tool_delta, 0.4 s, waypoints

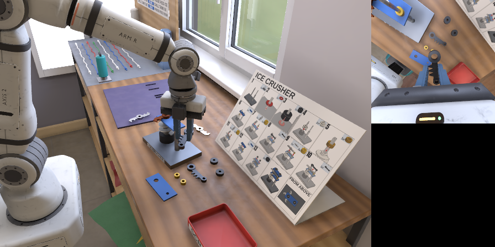R -7 457 649, 0 100 1, 95 0 -30, 22. Camera 643, 0 54 84, 100 0 0

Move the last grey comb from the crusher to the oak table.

R464523594499499551478
